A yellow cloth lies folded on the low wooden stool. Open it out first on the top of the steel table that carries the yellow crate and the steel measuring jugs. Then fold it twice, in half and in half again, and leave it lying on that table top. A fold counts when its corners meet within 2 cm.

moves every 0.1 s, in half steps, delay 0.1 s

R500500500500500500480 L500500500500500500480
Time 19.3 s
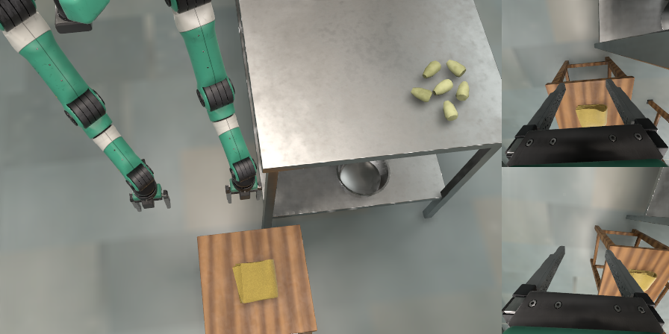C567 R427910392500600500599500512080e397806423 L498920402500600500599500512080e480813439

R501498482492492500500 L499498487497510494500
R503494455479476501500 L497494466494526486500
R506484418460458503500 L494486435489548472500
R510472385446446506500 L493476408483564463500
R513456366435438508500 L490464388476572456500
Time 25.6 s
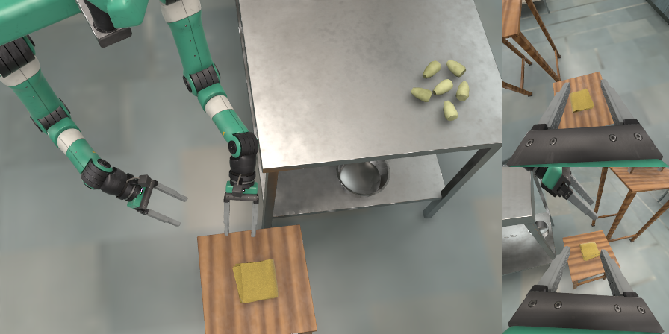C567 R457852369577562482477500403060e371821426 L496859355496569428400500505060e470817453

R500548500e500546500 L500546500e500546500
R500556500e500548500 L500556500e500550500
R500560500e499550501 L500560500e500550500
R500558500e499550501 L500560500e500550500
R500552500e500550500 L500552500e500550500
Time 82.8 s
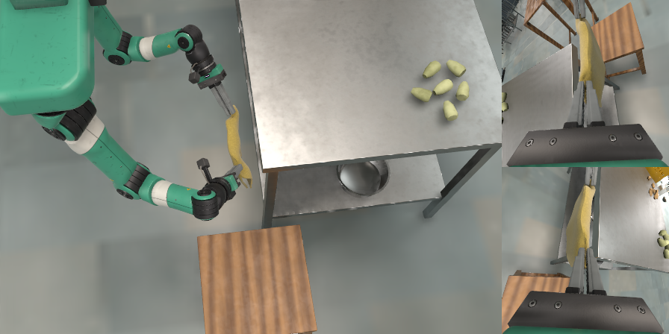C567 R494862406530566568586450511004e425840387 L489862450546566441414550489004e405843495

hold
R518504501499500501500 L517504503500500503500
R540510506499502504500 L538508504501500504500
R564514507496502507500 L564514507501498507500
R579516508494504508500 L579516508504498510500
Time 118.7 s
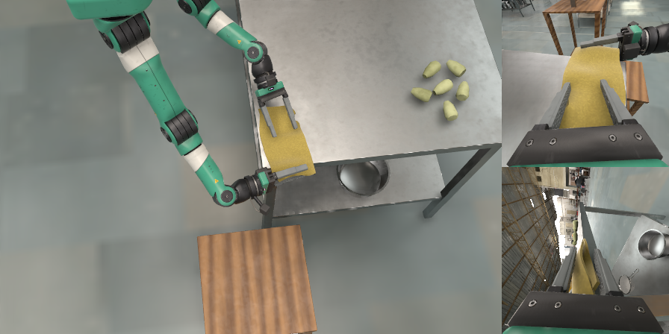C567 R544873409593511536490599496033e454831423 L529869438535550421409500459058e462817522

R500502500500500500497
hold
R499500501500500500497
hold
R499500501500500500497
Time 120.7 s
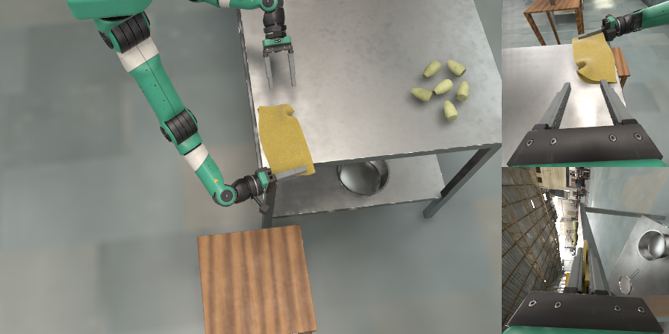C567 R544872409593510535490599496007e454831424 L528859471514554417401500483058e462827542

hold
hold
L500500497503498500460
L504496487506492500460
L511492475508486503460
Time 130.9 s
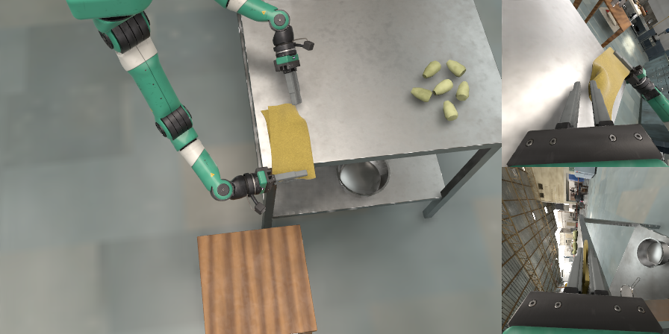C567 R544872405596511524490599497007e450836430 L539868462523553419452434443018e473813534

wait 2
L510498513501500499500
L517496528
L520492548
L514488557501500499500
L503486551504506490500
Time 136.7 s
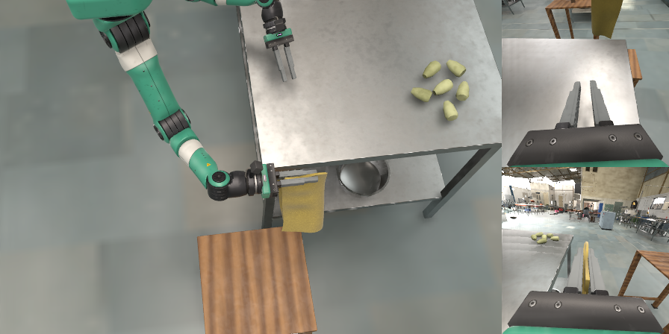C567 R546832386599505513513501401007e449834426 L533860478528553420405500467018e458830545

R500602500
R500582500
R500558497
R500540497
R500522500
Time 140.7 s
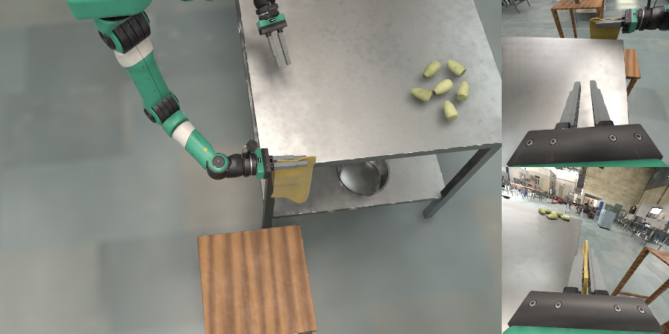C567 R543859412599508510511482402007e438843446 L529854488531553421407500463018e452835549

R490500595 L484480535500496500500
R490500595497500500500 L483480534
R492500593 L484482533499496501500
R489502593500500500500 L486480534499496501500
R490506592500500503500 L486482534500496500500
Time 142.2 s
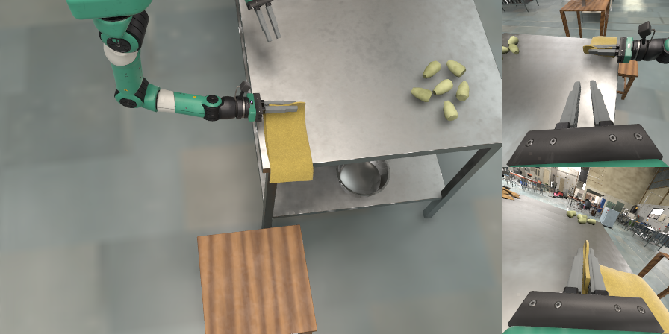C567 R538861456599512509512477403007e417844459 L521845504536553423409500458018e446838555

hold
hold
hold
hold
hold
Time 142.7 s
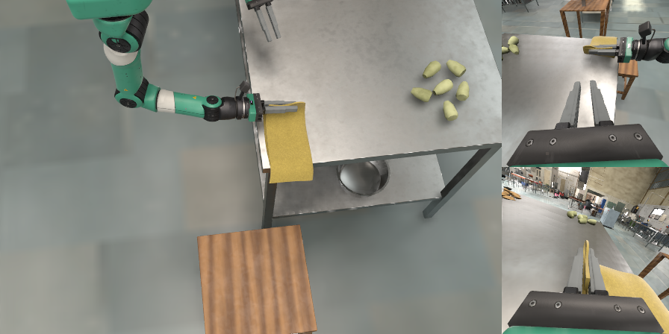C567 R538861456599511510512477403007e417844459 L521845504536553423409500458018e446838555

hold
hold
hold
R500500500500500500537
hold
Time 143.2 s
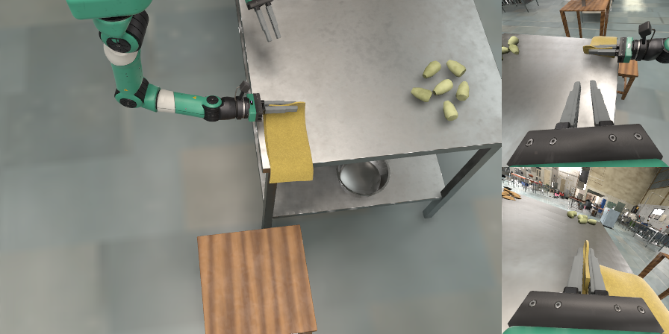C567 R538861456599511510512477403007e417844459 L521845504536553423409500458018e446838555

hold
hold
hold
hold
hold
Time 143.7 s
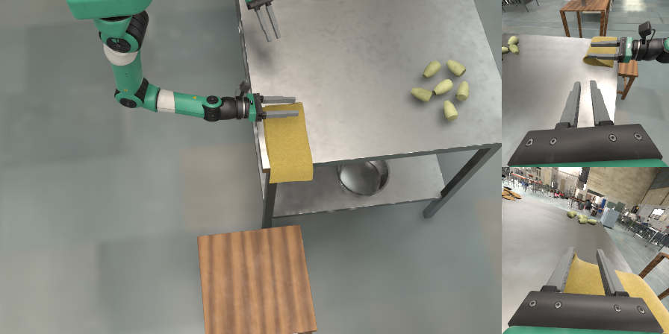C567 R538861456599511510512477403044e417844459 L521845504536553423409500458018e446838555

hold
hold
hold
R499474501500500500530 L500502497
R494450500501500501500 L501504493
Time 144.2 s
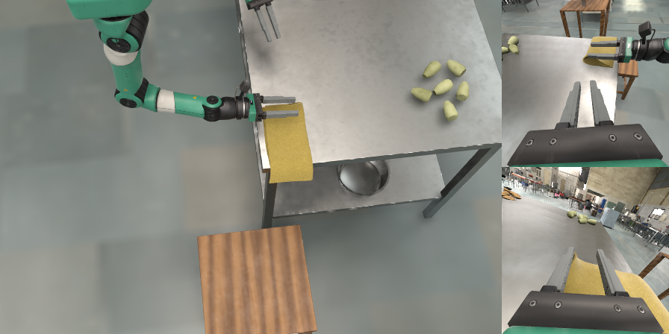C567 R538861456599511510512477403044e417844459 L521845504536553423409500458018e446838555

R489438489508500506500 L504504490
R484442470518502513500 L506506486500502500500
R483454455527502518500 L507506484
R483466446533504521500 L507506484500502500500
R482476442534504523500 L506506486500502500500
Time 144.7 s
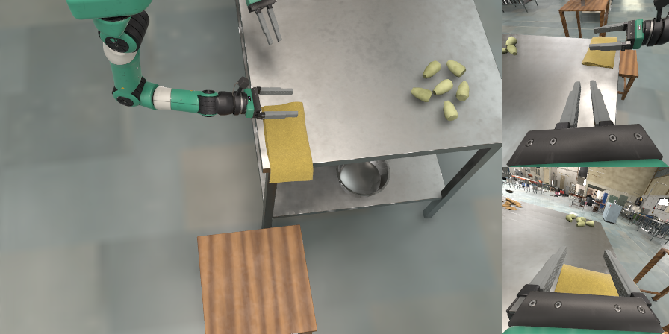C567 R535850452598517511513487402074e416844460 L522846502535553423409500459018e447838555

R482480439535504524500 L506506486500502500500
R484484436535502524500 L506506486500502500500
R487490436535502521500 L507506484500502500500
R489496432537504517500 L507506484500502500500
R492502429540504514500 L507506484500502500500
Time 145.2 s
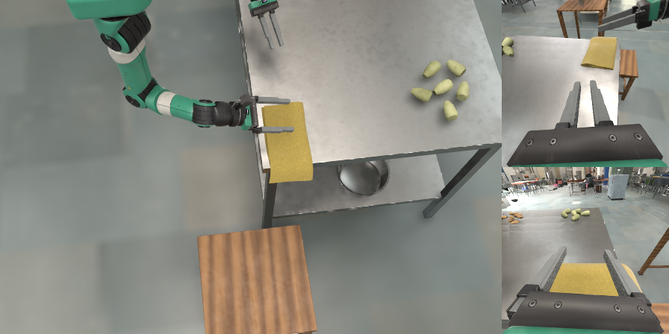C567 R532845438594531515511516402074e425845459 L524847499534553422408500460018e448837553

R494506426541506510500 L506506486500502500500
R497510424541506510500 L506506486500502500500
R499514422541506510500 L506506486500502500500
R499514422541506510500 L506506486500502500500
R500516424540506508500 L507506484500504500500
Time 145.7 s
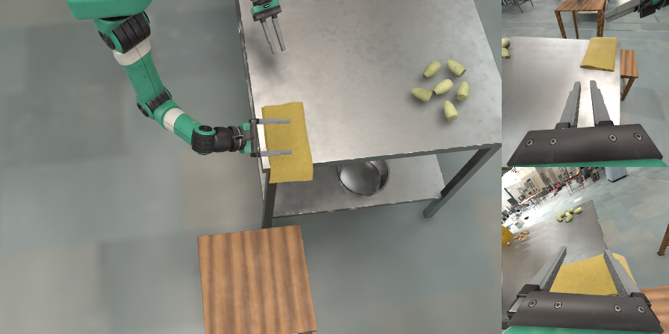C567 R531847421591534522504547412074e435844449 L525848495532553422408500462018e450836552

R500518426540506508500 L507506484
R500522435540508508500 L506506486
R499526442541508510500 L506506486500502500500
R499530453541508510500 L506508486
R503532460540508508500 L508506486500502500500
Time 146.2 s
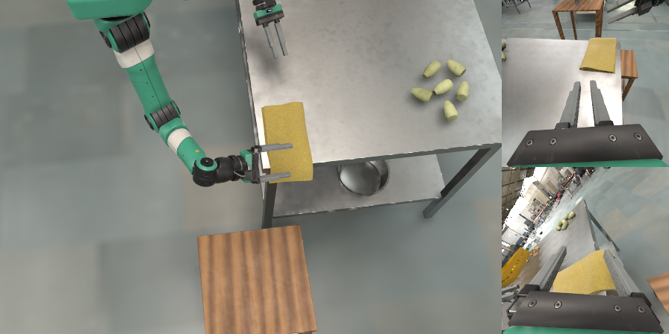C567 R531851406590532529496572431074e441840436 L527850492531553421407500464018e451835551

R503534466540510508500 L507506484500502500500
R503536469540510508500 L506506486
R503538472540510508500 L506508486500502500500
R504540473540510508500 L506506486500502500500
R506546477540510508500 L507506484
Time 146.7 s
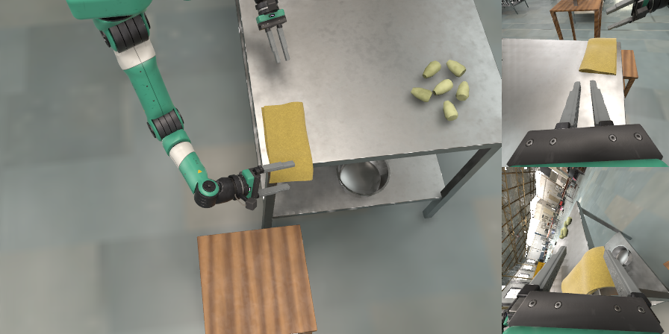C567 R532859398590528533487590458074e444836428 L528851489529553420406500465018e453834550

R506552483540508508500 L506504486500502500500
R507558490534508508500 L506506489500502500500
R508560497527506507500 L504504490500502500500
R507552504518506507500
R506540506511504506500 L501502496
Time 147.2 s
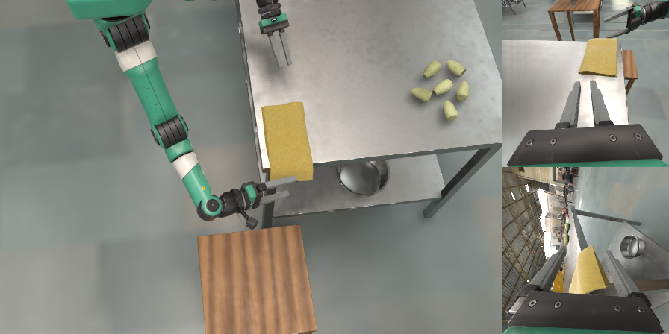C567 R533870394591524535480597486074e449831419 L530853486528553420406500467018e455833548

R504522504506502503500
R501510501
hold
hold
hold
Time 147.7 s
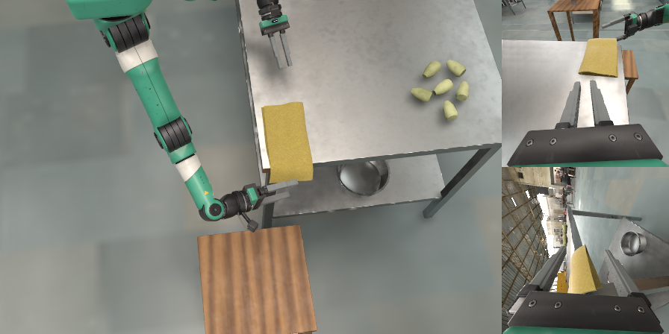C567 R534875395591524535478597491074e451828416 L530853485528553420406500467018e455833548

R513498518501500496500
R524496535504500490500
R531496548506500486500
R530496547506500486500
R523496537504500487500
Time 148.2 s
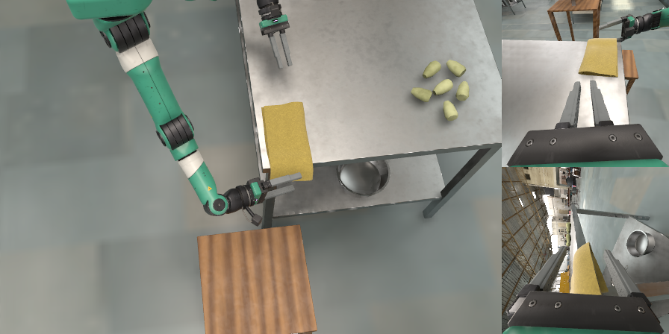C567 R538875401592518535483598494074e452829419 L530853485528553420406500467018e455833548

R516496527503500492500
R510498516
hold
hold
hold
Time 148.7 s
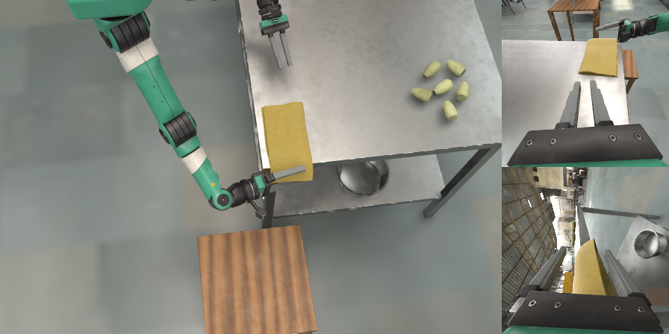C567 R541874406593513535488599495074e454830421 L530853485528553420406500467018e455833548

R500500500501500499497
hold
hold
R499500499500500500497
hold
R500500500500500500497
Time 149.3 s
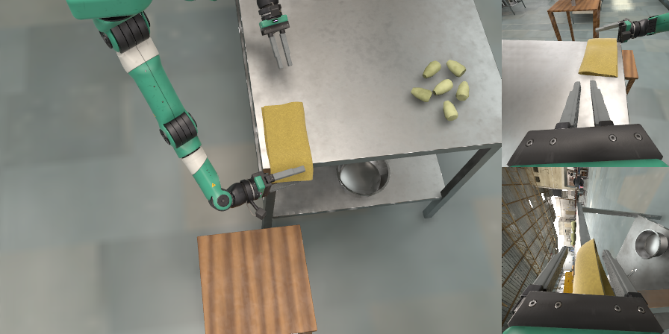C567 R541874406593512535489599496068e454829421 L530853485528553420406500467018e455833548

hold
R500500500500500500497
R500500500
R500500500500500500497
hold
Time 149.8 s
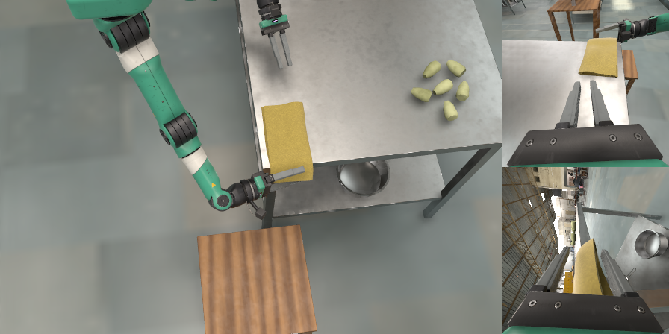C567 R541874406593512535489599496062e454829420 L530853485528553420406500467018e455833548

R500500500500500500497
hold
R500500500500500500497
hold
R500500500500500500497
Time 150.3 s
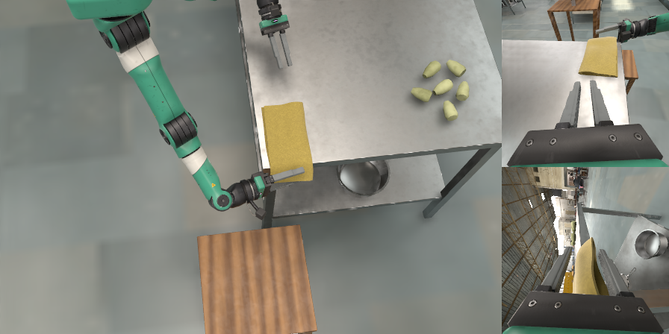C567 R541874406593512535489599496053e454829420 L530853485528553420406500467018e455833548

hold
R500500500500500500497
hold
R500500500500500500497
hold
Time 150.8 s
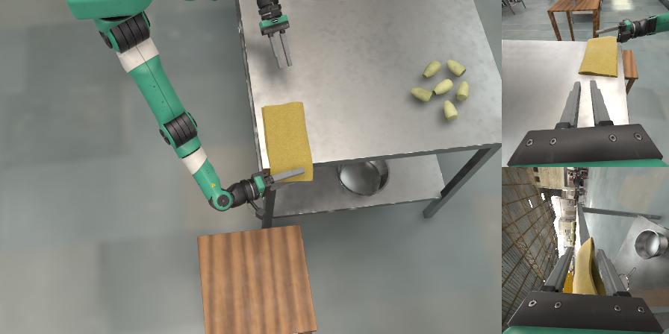C567 R541874406593512535489599496047e454829420 L530853485528553420406500467018e455833548

R500500500500500500497
hold
R500500500500500500497
hold
R500500500500500500497
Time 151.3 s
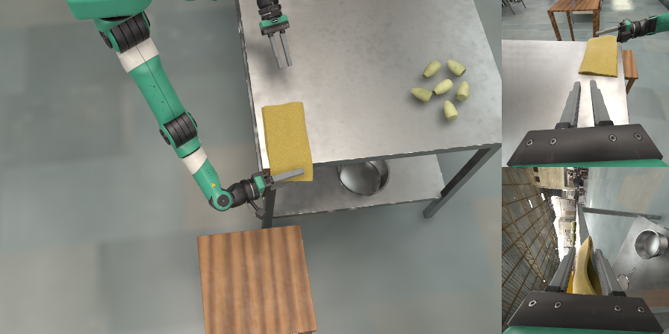C567 R541874406593512535489599496038e454829420 L530853485528553420406500467018e455833548

hold
R500500500500500500497
hold
R500500500500500500497
hold
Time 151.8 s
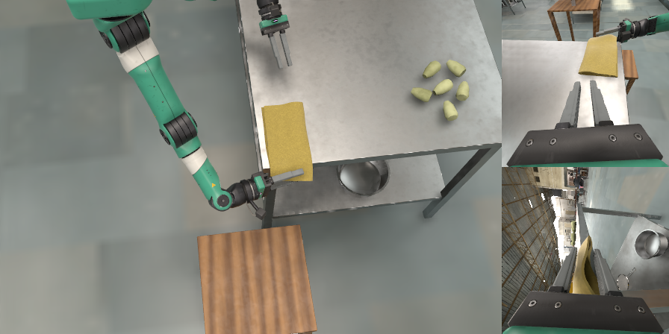C567 R541874406593512535489599496032e454829420 L530853485528553420406500467018e455833548

R500500500500500500497
hold
R500500500500500500497
hold
R500500500500500500497
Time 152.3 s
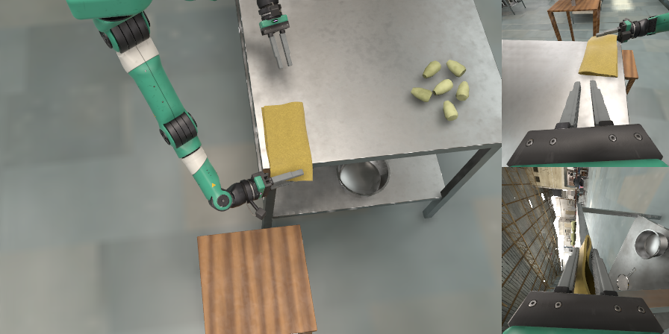C567 R541874406593512535489599496023e454829420 L530853485528553420406500467018e455833548

hold
R500500500500500500497
hold
R500500500500500500497
hold
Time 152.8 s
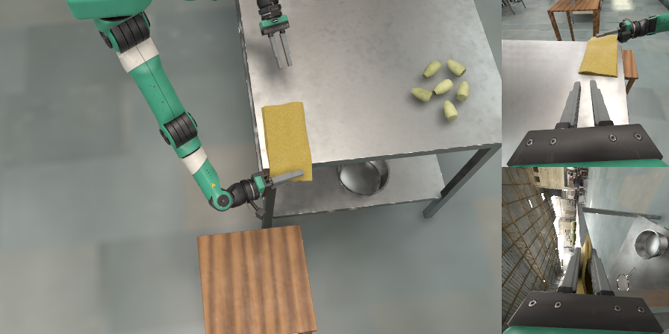C567 R541874406593512535489599496017e454829420 L530853485528553420406500467018e455833548

R500500500500500500497
hold
R500500500500500500497
hold
R500500500500500500497
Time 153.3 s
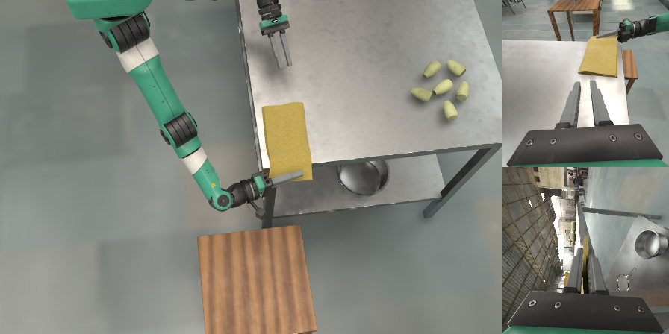C567 R541874406593512535489599496008e454829420 L530853485528553420406500467018e455833548

hold
hold
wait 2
R500490503490500499500
R500480503482498496500
R499470507470496493500
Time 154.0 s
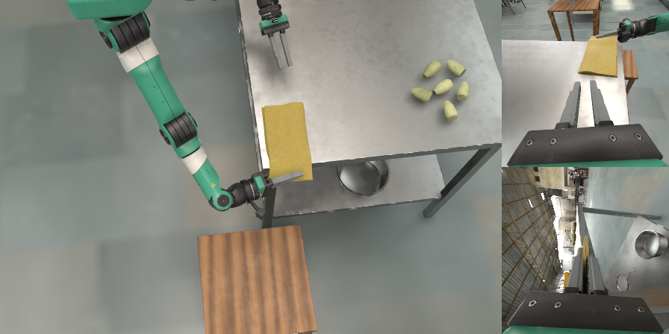C567 R541874406593512535489599494006e454830421 L530853485528553420406500467018e455833548

R500464508463496492500
R499460513459496490500
R497458517458498489500
R497458523458498489500
R499460524456498487500
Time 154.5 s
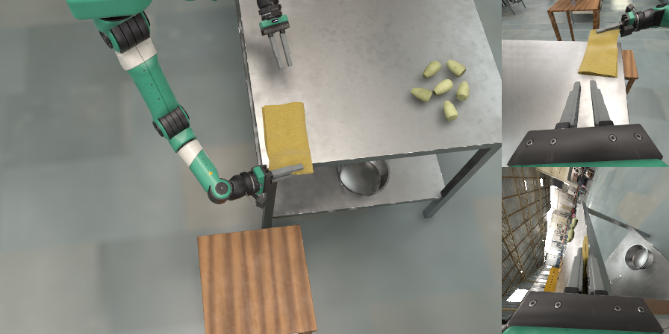C567 R540866408593516534496594467006e447837431 L530853485528553420406500467018e455833548

R497462525456496487500
R497462525458496489500
R497464528458496489500
R497466531458498489500
R497470534456498490500
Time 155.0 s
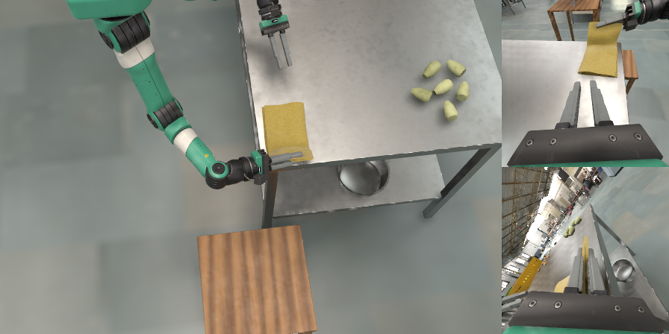C567 R540857414594519530505578438006e442841440 L530853485528553420406500467018e455833548

R497472537456498490500
R497476537456500493500
R497480540456500493500
R496482541456500493500
R496484541456498493500
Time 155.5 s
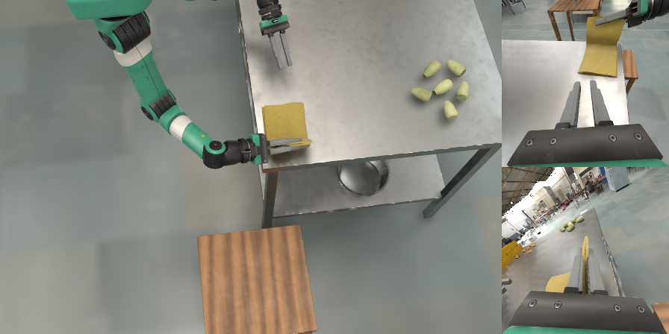C567 R539852422595522524509552415006e436843448 L530853485528553420406500467018e455833548

R494486542456498496500
R496490544456500496500
R496492544458500494500
R496496544456500493500
R496498544455498494500
